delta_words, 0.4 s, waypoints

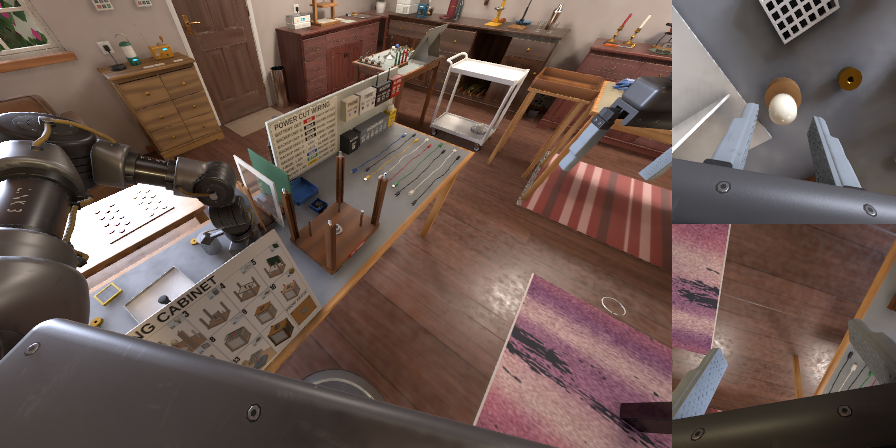R 450 222 308, 0 100 0, -98 0 21, 110. L -257 604 369, 0 100 0, -7 0 100, 46. Base. Head 12 50. Camera 1454, 0 77 64, 100 0 0

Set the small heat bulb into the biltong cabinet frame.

R right 0 L right 4 down 51 away 1 tipaway 0 B500500500
